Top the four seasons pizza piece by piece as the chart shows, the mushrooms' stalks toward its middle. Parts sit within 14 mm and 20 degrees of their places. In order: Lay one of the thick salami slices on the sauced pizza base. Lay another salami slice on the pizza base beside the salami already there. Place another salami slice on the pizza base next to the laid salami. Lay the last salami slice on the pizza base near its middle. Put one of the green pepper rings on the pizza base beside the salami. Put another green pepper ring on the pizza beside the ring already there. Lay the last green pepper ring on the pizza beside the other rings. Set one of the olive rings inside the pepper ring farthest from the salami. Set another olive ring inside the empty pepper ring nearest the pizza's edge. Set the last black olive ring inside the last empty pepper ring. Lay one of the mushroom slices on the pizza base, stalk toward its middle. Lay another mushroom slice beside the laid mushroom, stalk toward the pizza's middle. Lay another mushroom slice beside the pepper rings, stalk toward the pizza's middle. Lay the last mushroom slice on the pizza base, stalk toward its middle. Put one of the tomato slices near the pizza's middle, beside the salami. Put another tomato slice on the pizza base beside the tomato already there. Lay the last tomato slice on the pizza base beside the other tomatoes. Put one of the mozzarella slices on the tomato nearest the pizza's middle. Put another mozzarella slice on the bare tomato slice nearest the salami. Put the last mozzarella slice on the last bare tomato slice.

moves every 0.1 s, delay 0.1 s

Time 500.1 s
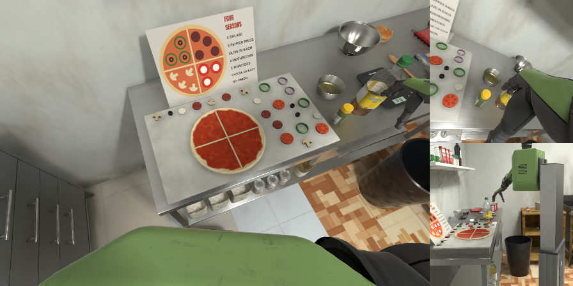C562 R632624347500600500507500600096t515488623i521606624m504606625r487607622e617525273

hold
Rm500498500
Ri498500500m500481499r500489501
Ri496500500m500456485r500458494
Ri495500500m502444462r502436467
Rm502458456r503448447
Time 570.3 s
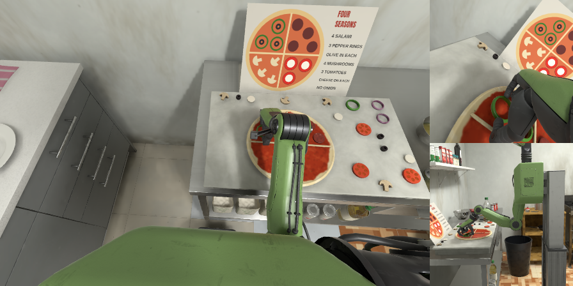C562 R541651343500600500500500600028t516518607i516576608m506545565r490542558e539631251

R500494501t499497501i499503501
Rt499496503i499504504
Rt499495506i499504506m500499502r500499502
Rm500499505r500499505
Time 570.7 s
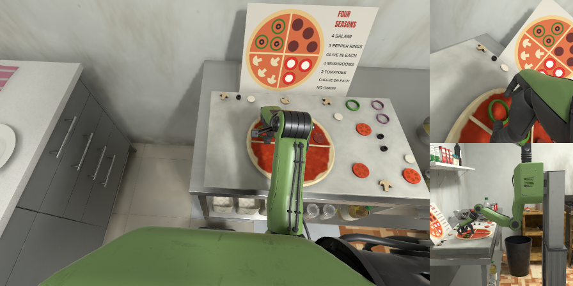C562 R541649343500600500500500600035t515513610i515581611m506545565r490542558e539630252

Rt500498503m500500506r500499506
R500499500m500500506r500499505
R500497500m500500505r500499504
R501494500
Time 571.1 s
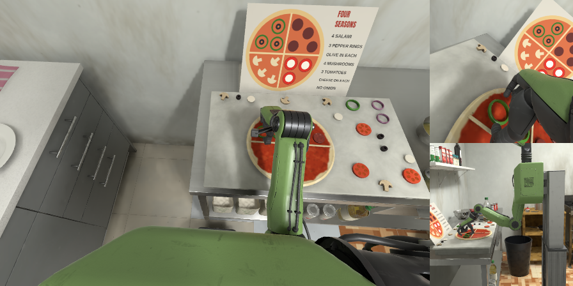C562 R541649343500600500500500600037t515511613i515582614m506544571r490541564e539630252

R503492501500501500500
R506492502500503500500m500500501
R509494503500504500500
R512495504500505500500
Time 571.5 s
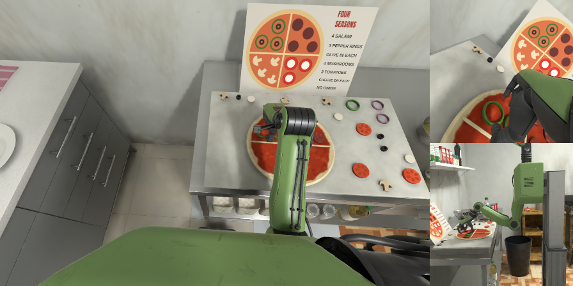C562 R543646344500600500502500600037t515511613i515582614m506544574r490540566e540630254

R514496505500506500500
R516497506500507500500
R519497506500508500500
R521498507500508500500
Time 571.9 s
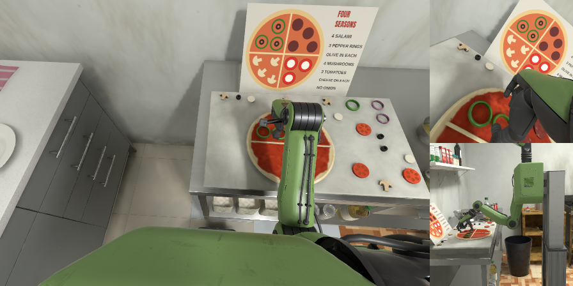C562 R551644346500600500514500599037t515511613i515582614m506544574r490540566e547629257

R522498508500508500500
R524498509500509500500
R526499510500510500500
R526500511500510500500
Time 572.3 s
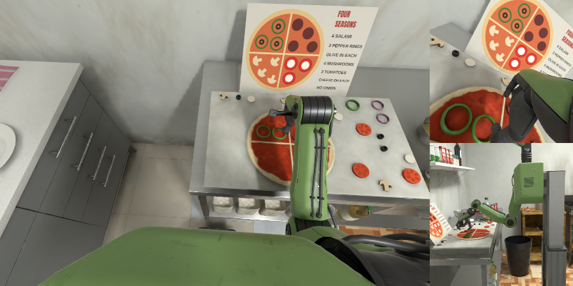C562 R561644350500600500528500596037t515511613i515582614m506544574r490540566e555628261

R528499510500510500500
R530498510500511500500
R532500510500512500500
R533502510500512500500
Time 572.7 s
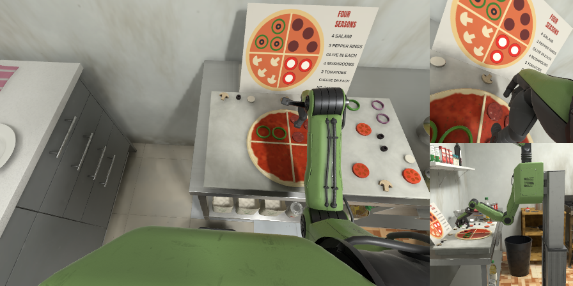C562 R572643354500600500541500591037t515511613i515582614m506544574r490540566e562625264

R535501510500512499500
R536499511500511499500
R536500512501511499500
R535501512501511500500
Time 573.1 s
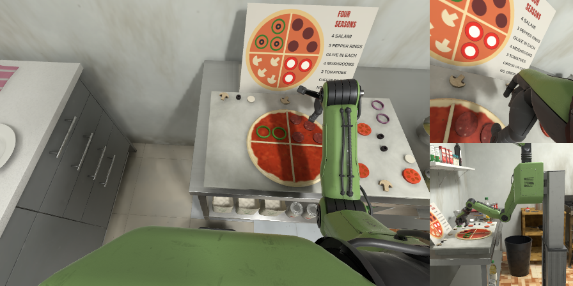C562 R589644360500600500559500581037t515511613i515582614m506544574r490540566e572620270

R534501511500510500500
R532500510500509500500
R531500509500508499500
R530501509500507499500
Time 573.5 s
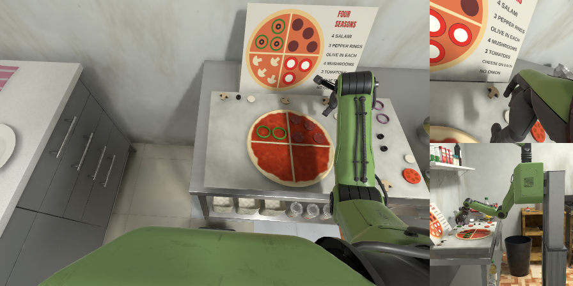C562 R603644365500600500569500572037t515511613i515582614m506544574r490540566e578614275

R528501509500506499500
R526501509501505499500
R523502507501504499500
R522503506500504500500
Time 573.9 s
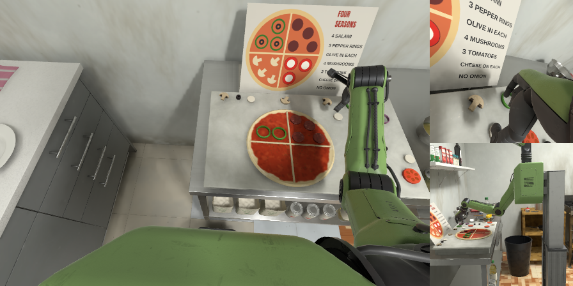C562 R613645368500600500574500567037t515511613i515582614m506544574r490540566e581610279

R521503506500503500500
R519504506500502500500
R516504505500502500500
R514504505
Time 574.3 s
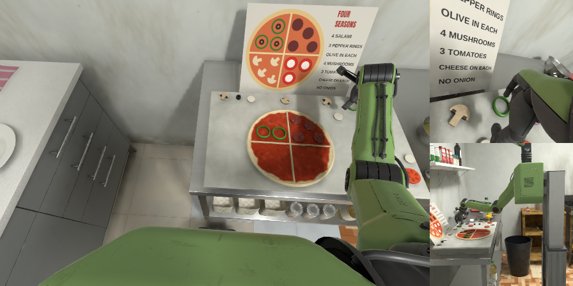C562 R622647371500600500577500563037t515511613i515582614m506544574r490540566e583606284

R511506503
R508507502
R505508501
R503508501
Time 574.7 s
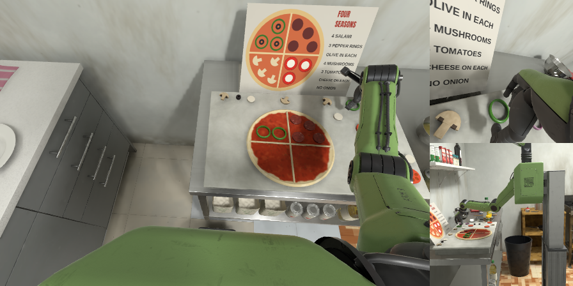C562 R627650373500600500578500563037t515511613i515582614m506544574r490540566e584603286

R502508501500499500500
R501507501t500501498i500499499
R500505500t500503500i500497500m500500499r500500499
R500504499t500501498i500499498m500499500r500500501
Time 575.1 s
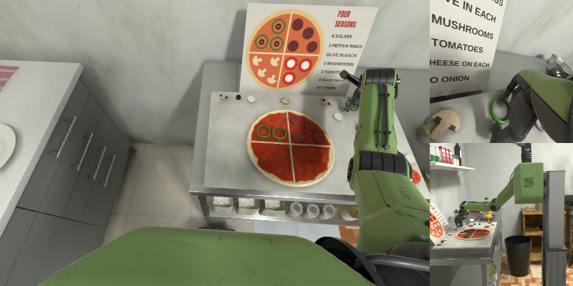C562 R627654373500600500577500564035t515512612i515581613m506544574r490540566e583602287

R500503499t500502500i500498500m500500499r500500499
R500502500t500504499i500497499m500500497r500500497
Rt500500499i500501499m500500501r500501500
R500501500500499500500m500500501r500500501
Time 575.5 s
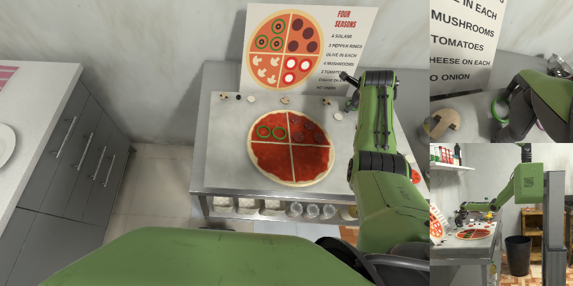C562 R627654373500600500577500564031t515515612i515579612m506544572r490540564e583602288

R500501500m500500502
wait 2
Rt501504496i501495496
R500501500
hold
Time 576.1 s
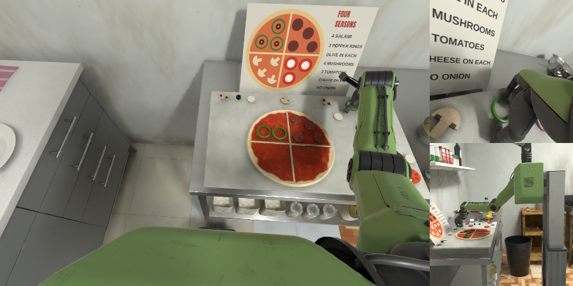C562 R628655373500600500577500564030t515515609i516578609m506543574r490540566e583602287

Rt501503499i501496500
Rt501505499i501495500
R500500500t500502500i500499500
Rt500503499i500498499m500500499r500500499
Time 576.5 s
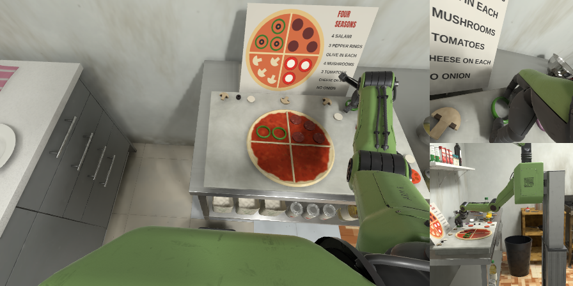C562 R628655373500600500577500564026t516518607i517575608m506543574r490540566e583602288

R500500500500500500500t500501500i500499500
R500499499t500499500i500499500m500500501r500500501
Rt499498500i500501500m500500501r500500501
Rt500497502i500503500
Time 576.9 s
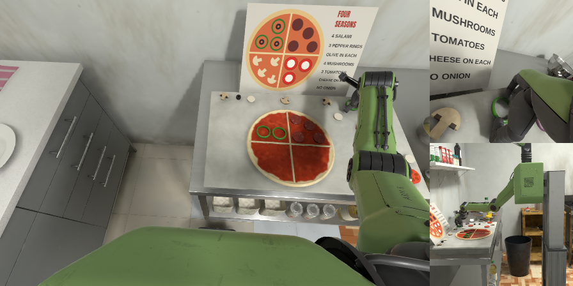C562 R628655373500600500577500564026t516518607i516575608m506543574r490540565e583602287

Rt499496503i500504500
R500501500t500497502i500504502
R500502500t500499500
R500502500i499501501
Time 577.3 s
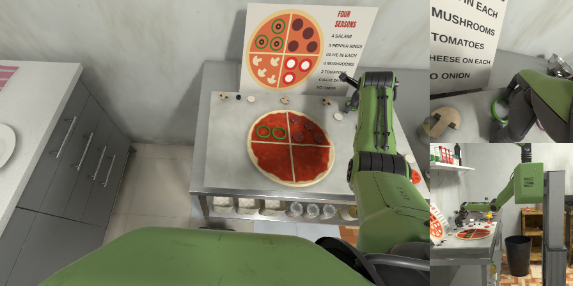C562 R628655373500600500577500564032t515514609i516579609m506543574r490540566e583602287

hold
R499502500i499500500
hold
R500502500500500500500
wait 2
Rt501505498i501495498
hold
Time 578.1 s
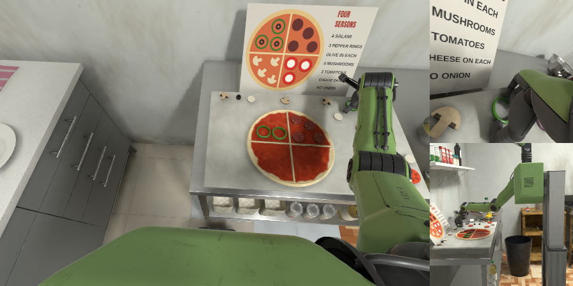C562 R628655373500600500577500564031t516515608i516579609m506543574r490540566e583602287

Ri501495499
Ri500499500
Rt499502500i500498500m500500499r500500499
Rt500504499i501496499m500500497r500500497
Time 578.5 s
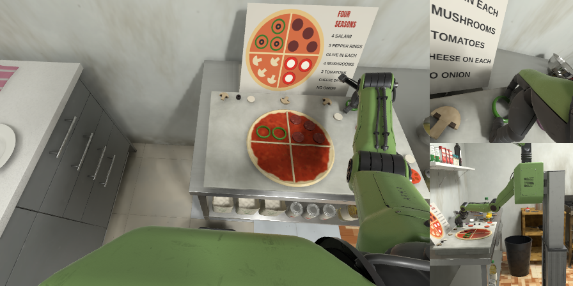C562 R628656373500600500577500564026t517518607i516576608m506543574r490540566e583602287

hold
R500498500m500500497r500500497
R499495500i500496499m500500497r500500497
R499492500500501500500m500500497
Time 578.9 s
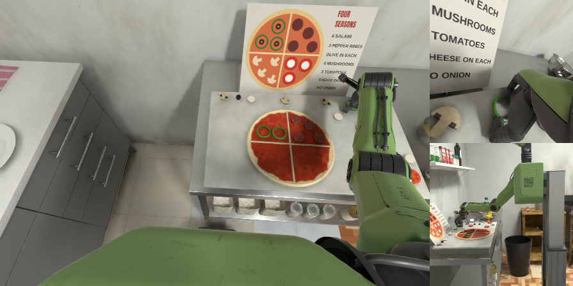C562 R628655373500600500577500564025t517519606i517576607m506544571r490540563e583602287

R498490499m500500497r500500497
R495489498
R492490497m500500497r500501498
R489490497
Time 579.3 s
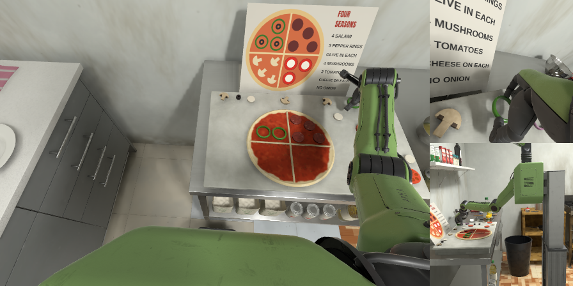C562 R626651372500600500577500563025t517519606i516575607m506544568r490540559e583603286

R485492496500499500500
R481494495500498500500m500501498r500501499
R480495495500497500500
R478495495500496500500
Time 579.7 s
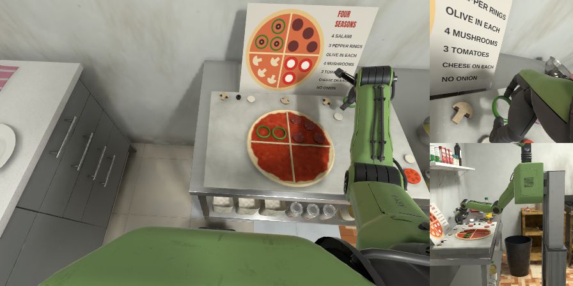C562 R619648370500600500576499565026t517519606i516575607m506544565r490542558e582607283

R475496495499495500500
R473497494499494500500
R472498494500494500500
R469498493500493501500
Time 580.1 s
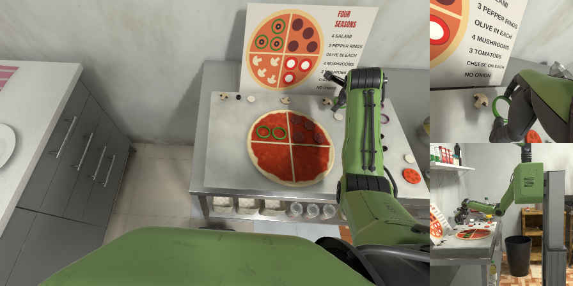C562 R609646368501600500570499571026t517519606i516575607m506545564r490542558e580611278

R467498493499492501500
R466498494499491501500
R464497494498490501500
R464497493497490501500
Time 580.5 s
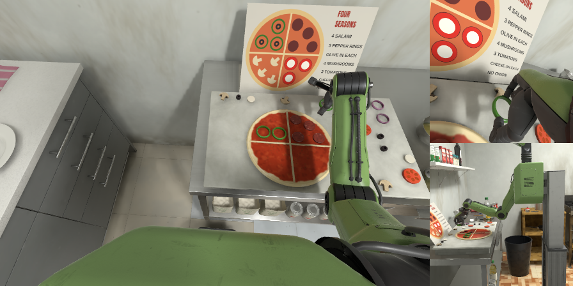C562 R592645364500600499559501581026t517519606i516575607m506545564r490542558e573617274

R465499492497490501500
R466500493497490501500
R468500493497490501500
R471501494496491502500
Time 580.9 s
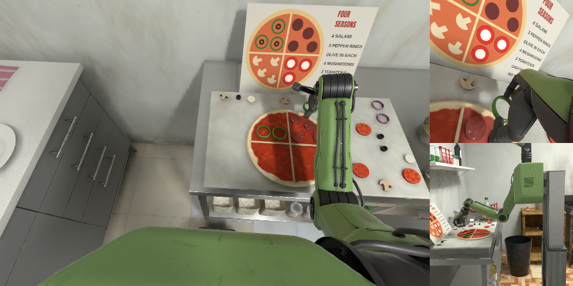C562 R579644361499600495548505588026t517519606i516575607m506545564r490542558e567620273

R473502495496492502500
R473502495497492502500
R474503494497492502500
R477503494497492502500
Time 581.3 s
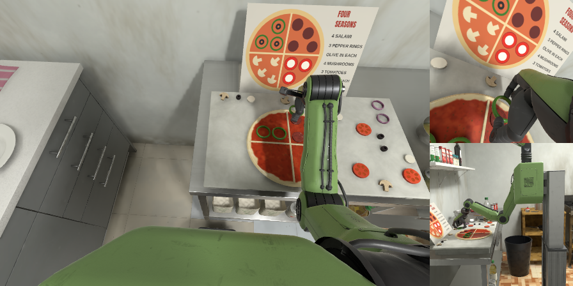C562 R568645358498599490536511593026t517519606i516575607m506545564r490542558e560622272

R479503495497493502500
R482504495497494502500
R484505496497495502500
R487505497498496501500
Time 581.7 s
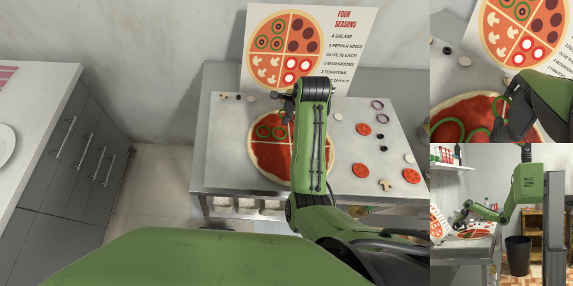C562 R558647355497599484525516595026t517519606i516575607m506545564r490542558e553624272

R489506498499496501500
R492507499
R496508500500499501500
R498507501
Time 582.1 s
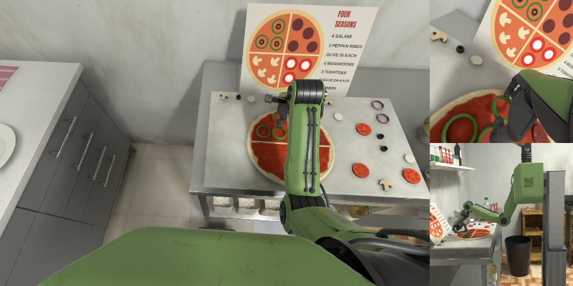C562 R555650355496599483522517596026t517519606i516575607m506545564r490542558e551624271

R499506501
R500504500
hold
hold
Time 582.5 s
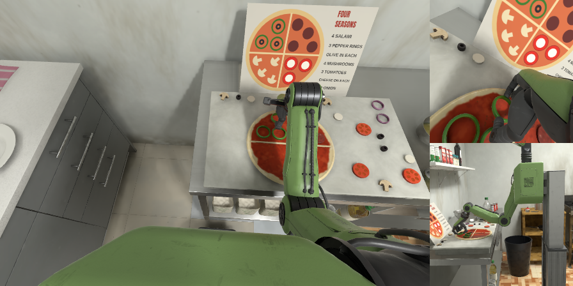C562 R555652355496599483521517596026t517519606i516575607m506545564r490542558e550625271

R500498500500499500500i500497499
R500496501t500501500i500499500
R499495500t500499500i500501500
R499495499500500500500t500498500i500502500
R500496499t499496502i499503502
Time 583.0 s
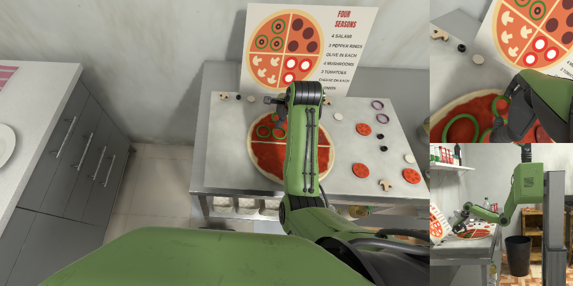C562 R555651355496599483521517596027t517519606i516576607m506545564r490542558e550624271

Ri499503502
Rm500500502r500500501
Rm500499505r500499504
Rt500499500m500499507r500499505
